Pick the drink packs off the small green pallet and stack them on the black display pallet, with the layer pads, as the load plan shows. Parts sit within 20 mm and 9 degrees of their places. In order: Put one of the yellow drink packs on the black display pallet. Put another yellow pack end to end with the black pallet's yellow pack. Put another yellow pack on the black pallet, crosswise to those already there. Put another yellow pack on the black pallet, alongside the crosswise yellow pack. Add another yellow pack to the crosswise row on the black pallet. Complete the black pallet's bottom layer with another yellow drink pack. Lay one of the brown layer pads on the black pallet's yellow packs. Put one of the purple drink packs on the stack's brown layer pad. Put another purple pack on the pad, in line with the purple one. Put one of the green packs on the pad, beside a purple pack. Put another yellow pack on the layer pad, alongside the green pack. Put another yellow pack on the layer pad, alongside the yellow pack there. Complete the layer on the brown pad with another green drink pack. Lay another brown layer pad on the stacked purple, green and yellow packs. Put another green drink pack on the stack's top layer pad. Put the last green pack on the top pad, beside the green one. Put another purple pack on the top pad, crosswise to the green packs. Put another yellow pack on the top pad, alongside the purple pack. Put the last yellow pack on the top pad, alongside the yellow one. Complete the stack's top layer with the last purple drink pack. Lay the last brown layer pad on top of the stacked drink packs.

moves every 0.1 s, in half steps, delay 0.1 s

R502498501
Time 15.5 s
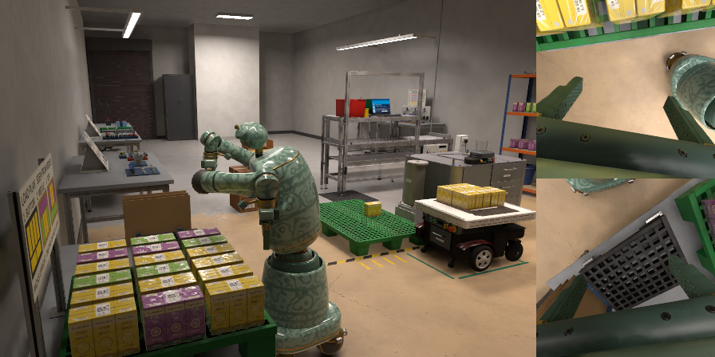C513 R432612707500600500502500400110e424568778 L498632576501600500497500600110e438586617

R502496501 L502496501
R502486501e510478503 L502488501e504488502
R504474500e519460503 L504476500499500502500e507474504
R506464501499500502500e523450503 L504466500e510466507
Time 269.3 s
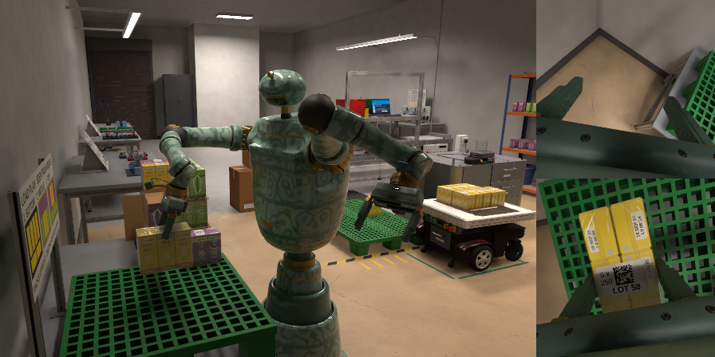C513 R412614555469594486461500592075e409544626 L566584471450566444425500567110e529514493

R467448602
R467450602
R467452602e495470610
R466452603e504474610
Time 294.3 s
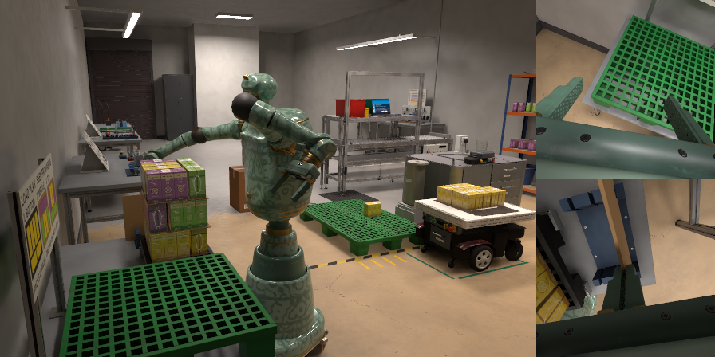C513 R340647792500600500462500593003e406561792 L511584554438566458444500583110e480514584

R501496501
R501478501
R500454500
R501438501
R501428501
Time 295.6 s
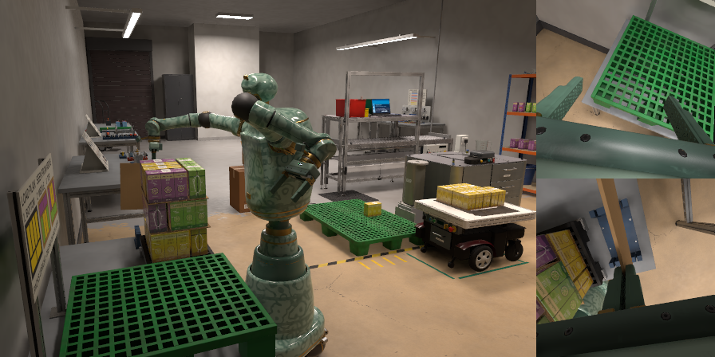C513 R340601794495599490471508595003e415540806 L511584554438566458444500583110e480514584

R504406510473522515500e538492535
R503408509474524513500e533492529
R504412510474524513500
R505416509475524515500
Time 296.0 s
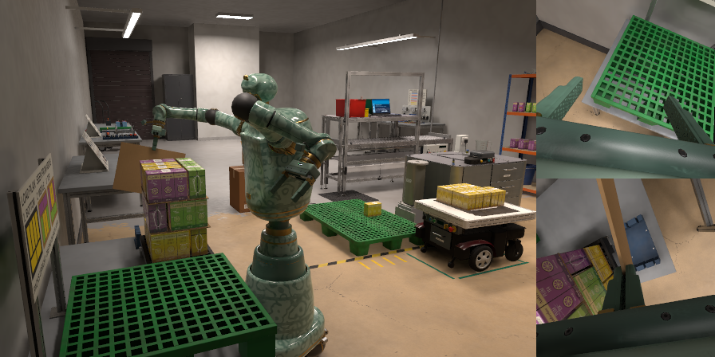C513 R341581795481594473486525596003e423537814 L511584554438566458444501583110e480514584

R505418509474524516500
R504418507475524515500
R504422507475524515500
R505424506475524515500
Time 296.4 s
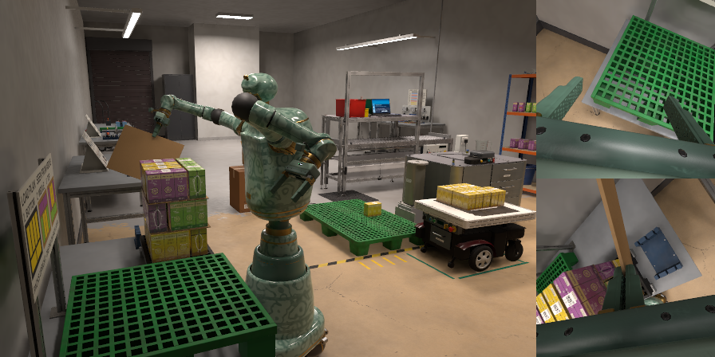C513 R342563797465585461499541591003e430538819 L511584554438566458444501583110e480514584

R507428507476524512500
R508430506476526512500
R508434503477526511500
R510438502476528509500
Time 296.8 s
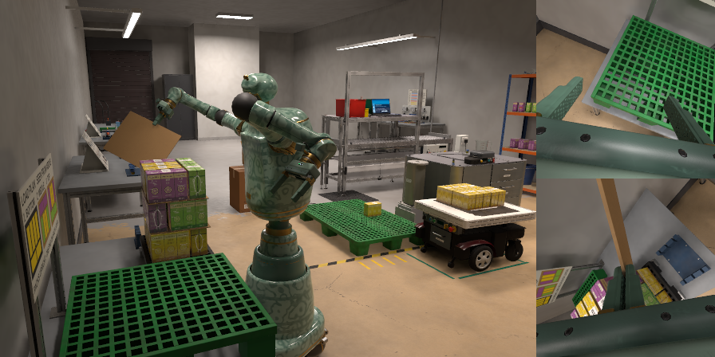C513 R343548799449574455511557581003e435540823 L511584554438566458444500583110e480514584

R511444500476528506500
R513450499476528503500
R511458498477528499500
R512464495476530498500
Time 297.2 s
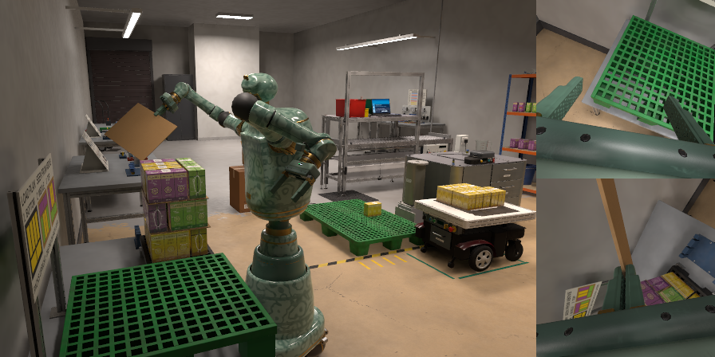C513 R345536799436563456524571566003e439543825 L511584554438566458444500583110e480514584

R513472493477530496500
R514476492479530495500
R512482492479528492500
R510484490479528492500
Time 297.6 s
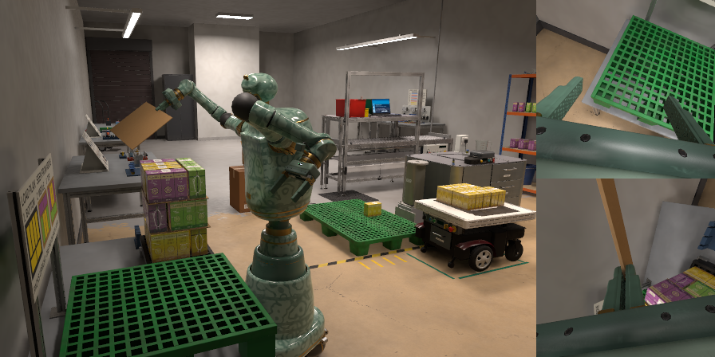C513 R348529798428558461539579546003e441545826 L511584554438566458444501583110e480514584

R509488492482526492500
R507490493485522495500
R504492496489516497500
R503496497493510498500
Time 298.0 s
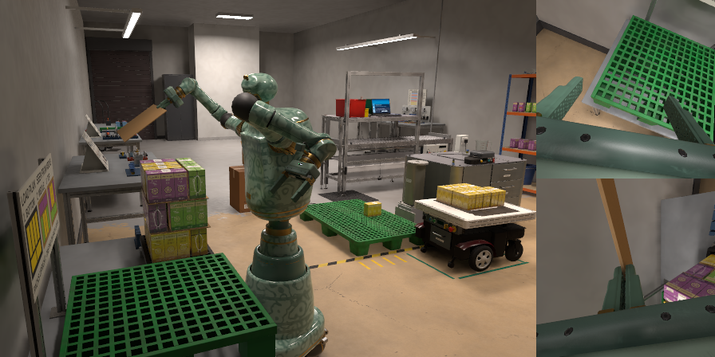C513 R349527796425557468551582527003e441545827 L511584554438566458444501583110e480514584

R501498499496506498500
hold
hold
hold
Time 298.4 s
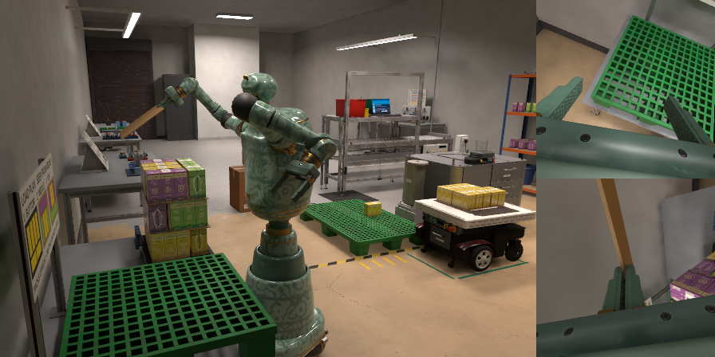C513 R350526796424557470553582521003e441545827 L511584554438566458444500583110e480514584

B500501500
B499505500
B498511500
B497518500
B496524500
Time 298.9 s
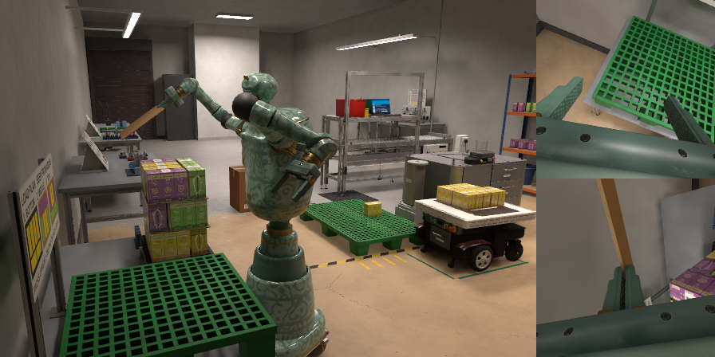C513 R350527794424557470553582521003e443545825 L512584552438566457444501583110e481514582

B494530500
B493534500
B493539500
B492544500
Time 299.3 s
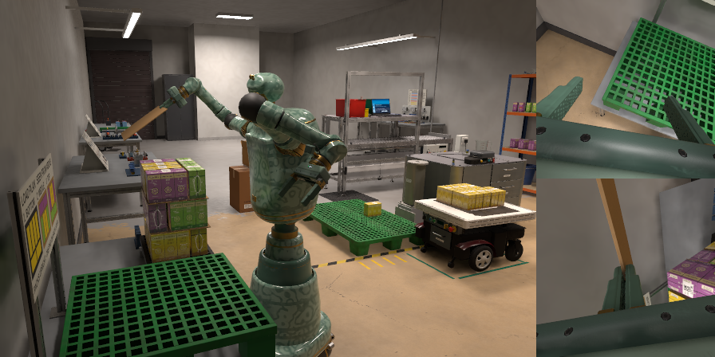C513 R357526783424557470553582521003e449545814 L519584542438566457444501583110e488514572

B491547500
B491550500
R501498501 B491553500
B490554500
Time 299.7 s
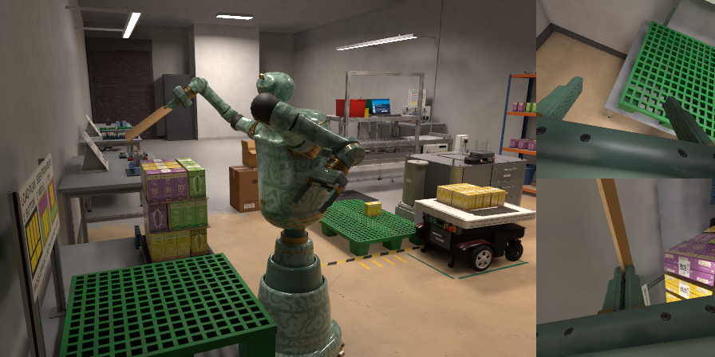C513 R368526766424557470553582521003e460545797 L529584524438566458444501583110e499514555

B490554500
B490555500
B490554500
B490552500
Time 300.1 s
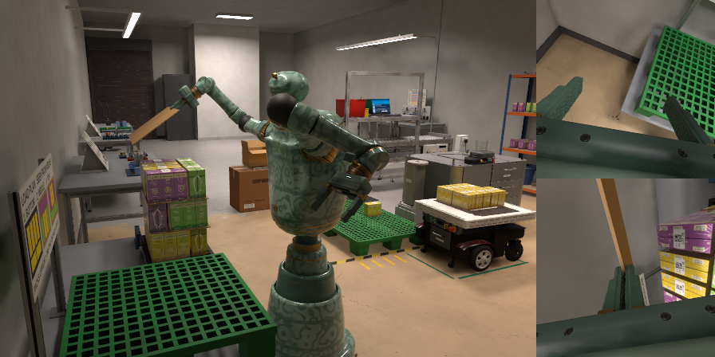C513 R380526746424557470553582521003e472545777 L542584504438566458444501583110e511514534

B491551500
B492547500
B492544500
B492540500
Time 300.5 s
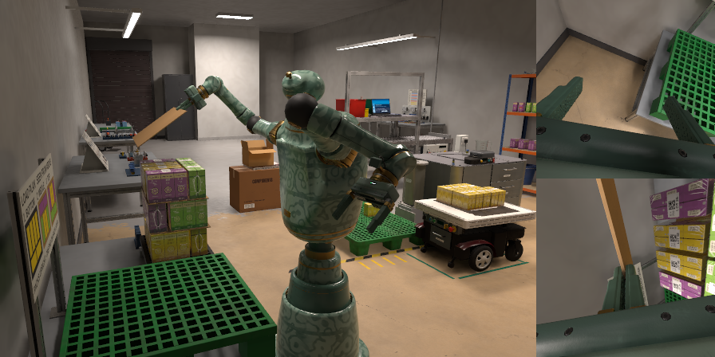C513 R392526727424557470553582521003e484545758 L554584485438566458444500583110e523514516

B493535500
B495530500
B496525500
B497518500
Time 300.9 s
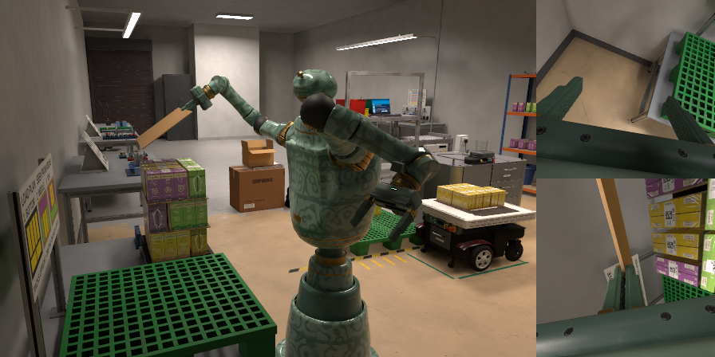C513 R401526713424557470553582521003e492545745 L562584472438566458444500583110e531514502

B498512500
B499506500
hold
hold
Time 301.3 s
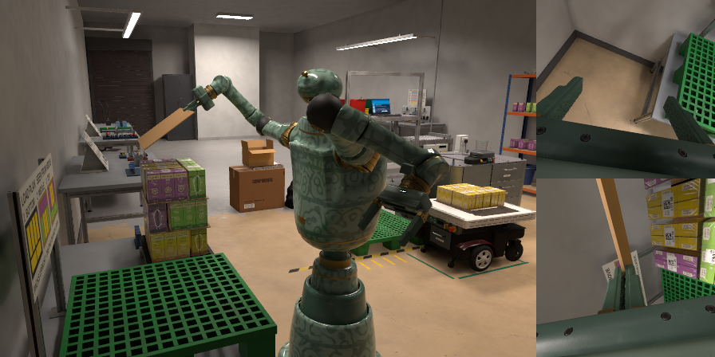C513 R404526708424557470553582521003e495545740 L565584467438566458444500583110e534514497

hold
hold
R510516505
R517538512
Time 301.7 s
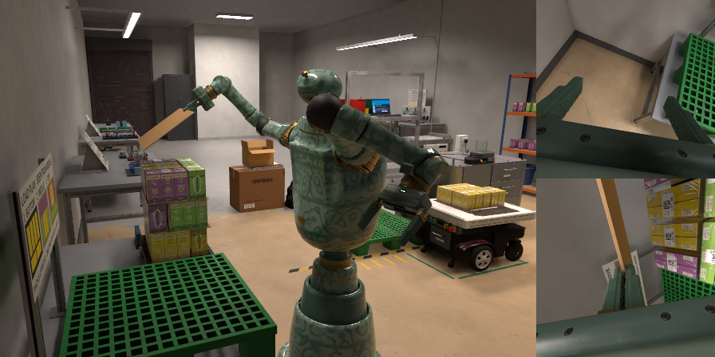C513 R403526709424557470553582521003e495545740 L565584467438566458444500583110e534514497

R525560518
R528572521
R518572513
R505562506
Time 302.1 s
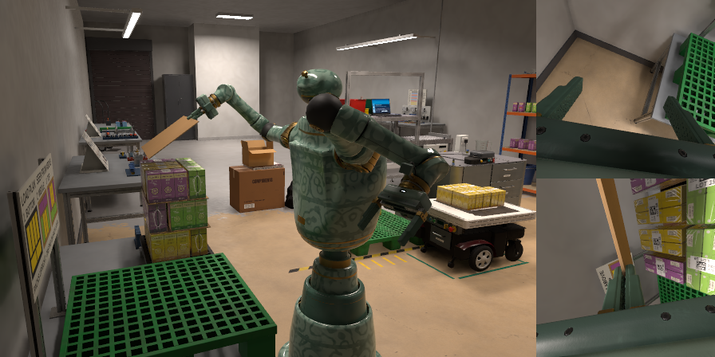C513 R408538712423557470553582521003e503553743 L565584467438566458444500583110e534514497

R496548498
R493530498500500500531e506512500
R496516498e499508499
Re499506499
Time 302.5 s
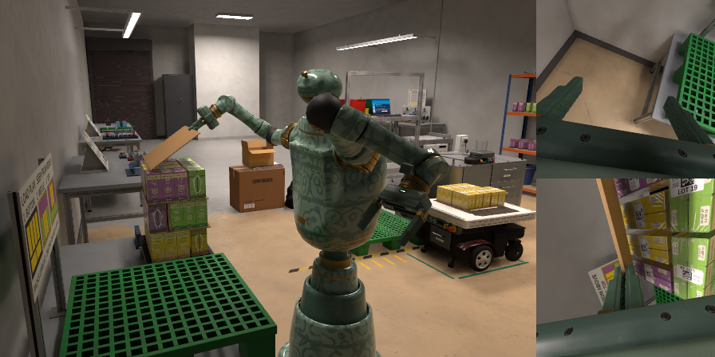C513 R408549712424557470553582521003e507558744 L565584467438566458444500583110e534514497

hold
R503502500
R507516502
R513534505
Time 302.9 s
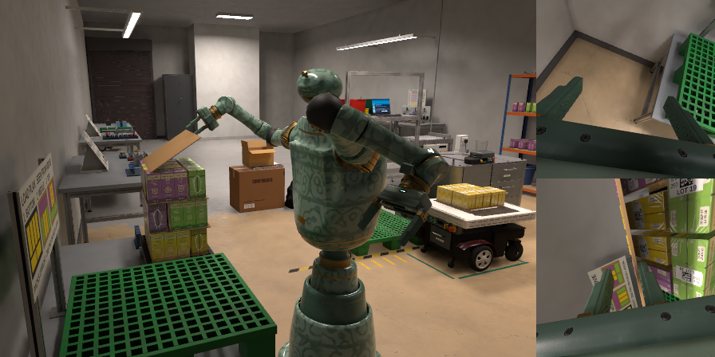C513 R408550712424557470553582521034e507559744 L565584467438566458444500583110e534514497

R517550509
R521560511
R519564509
R517564506e533536497
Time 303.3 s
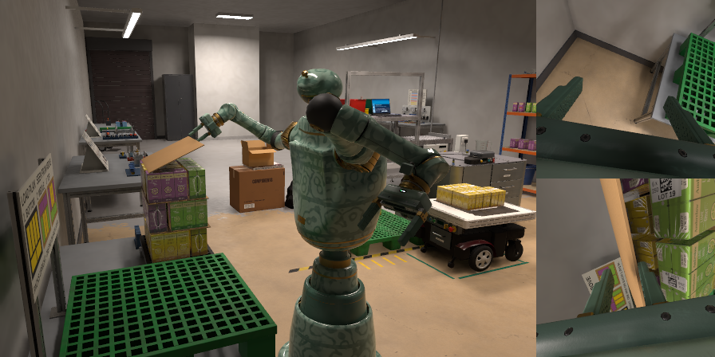C513 R411560714424557470553582521034e514564744 L565584467438566458444500583110e534514497

R513566505e528534495
R508566503e527532494
R507564502e521526494
R504558502e520522495
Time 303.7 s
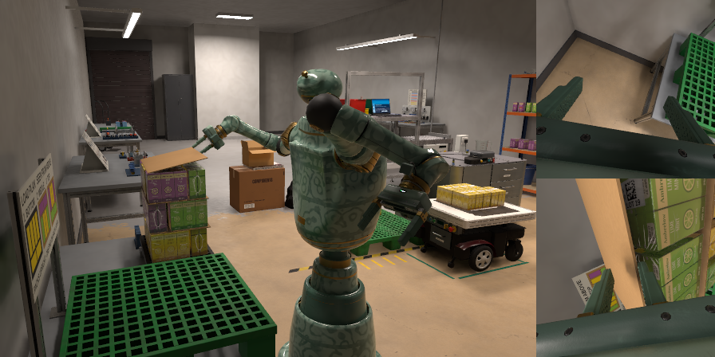C513 R413574715424557470553582521034e520572743 L565584467438566458444500583110e534514497

R501546501e513516496
R501532501
R501514501
R503504500
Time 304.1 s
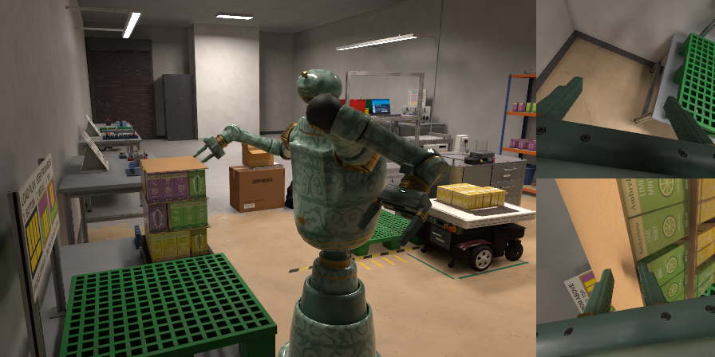C513 R414584715424557470553582521034e524575743 L565584467438566458444501583110e534514497

hold
hold
R515496508
R533492515501500499510
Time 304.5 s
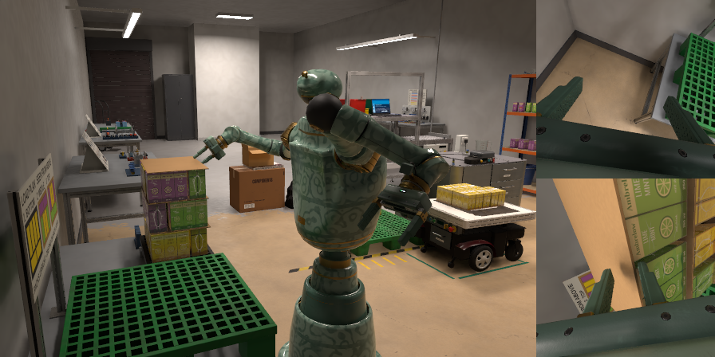C513 R414585715424557470553582521034e524575743 L565584467438566458444501583110e534514497

R553484522
R564480525500500500524e553516492
R563482523e551514490
R553484522500500500506e541508492
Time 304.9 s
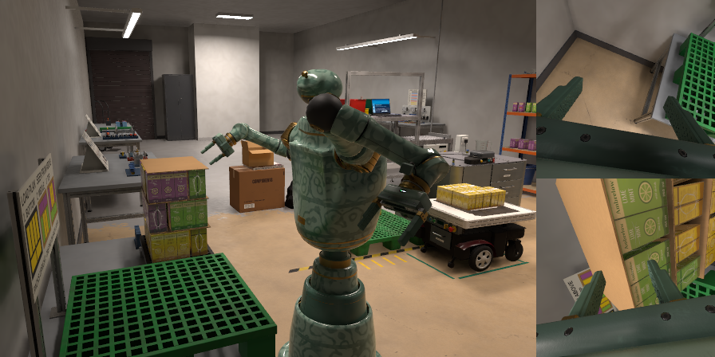C513 R426581720424557470553582521058e533578742 L565584467438566458444500583110e534514497

R538488517e530506494
R525492509
R513496505
hold
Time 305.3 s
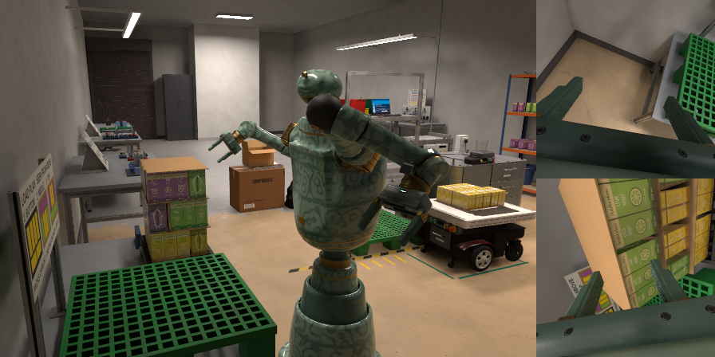C513 R433579723424557471553582521064e540579740 L565584467438566458444500583110e534514497

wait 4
R501498499
hold
hold
hold
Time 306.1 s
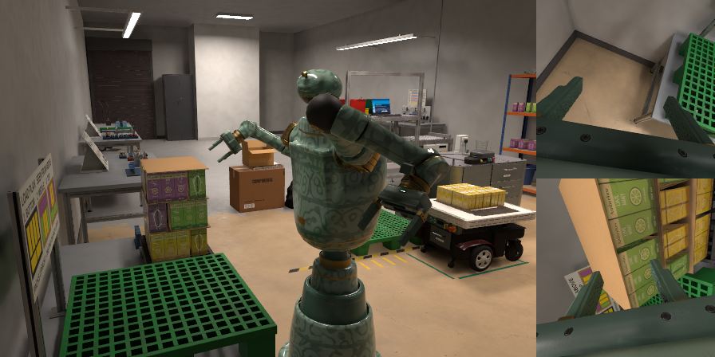C513 R434579723424557470553582521064e540579740 L565584467438566458444500583110e534514497

hold
hold
hold
hold
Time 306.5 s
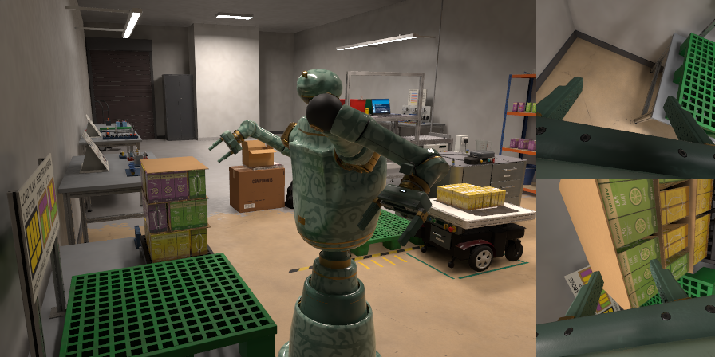C513 R434579723424558470553582521064e540579740 L565584467438566458444500583110e534514497

hold
hold
hold
hold
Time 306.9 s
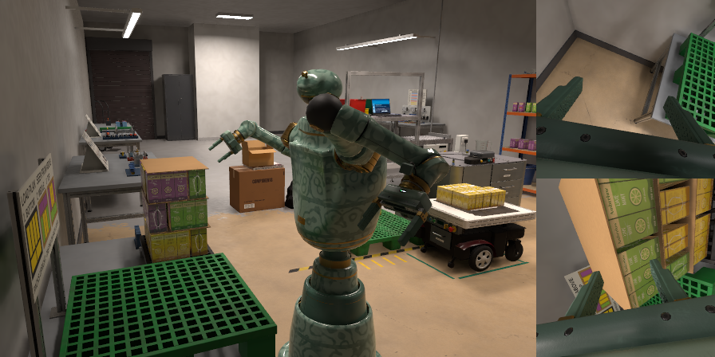C513 R434579723424558470553582521064e540579740 L565584467438566458444500583110e534514497

done
